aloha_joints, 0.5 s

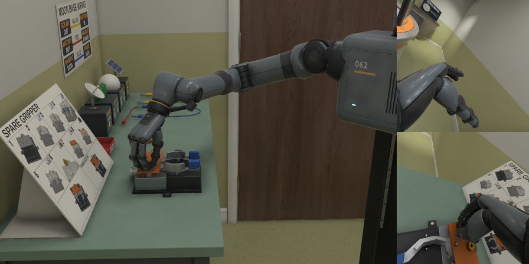R joints 10 70 -9 107 62 -59 16, 587 -405 903, 3 2 -100, 99 15 3, 18, tips 16 28 124, 25 62 125, 6 63 125, -14 43 56. L joints -31 44 44 144 -116 43 -90, 445 285 1121, 71 -68 -21, -69 -72 3, 96, tips 17 13 122, 29 -106 123, 6 -107 125, -18 -107 121. Torso joints 605. Camera 1203 530 1396, -61 -72 -34, -76 65 -2
[-0.544, 0.765, 0.774, 2.509, -2.026, 0.752, -1.575, 1.00, 0.017, 0.013, 0.122, 0.029, -0.106, 0.123, 0.006, -0.107, 0.125, -0.018, -0.107, 0.121, 0.182, 1.222, -0.165, 1.876, 1.085, -1.034, 0.285, 0.18, 0.016, 0.028, 0.124, 0.025, 0.062, 0.125, 0.006, 0.063, 0.125, -0.014, 0.043, 0.056, 0.605]

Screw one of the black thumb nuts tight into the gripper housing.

[-0.545, 0.765, 0.775, 2.509, -2.026, 0.752, -1.575, 1.00, 0.017, 0.013, 0.122, 0.029, -0.106, 0.124, 0.006, -0.107, 0.125, -0.018, -0.107, 0.121, 0.166, 1.205, -0.184, 1.922, 0.913, -1.062, 0.530, 0.03, 0.020, 0.049, 0.117, 0.024, 0.052, 0.121, 0.006, 0.051, 0.119, -0.013, 0.042, 0.057, 0.605]
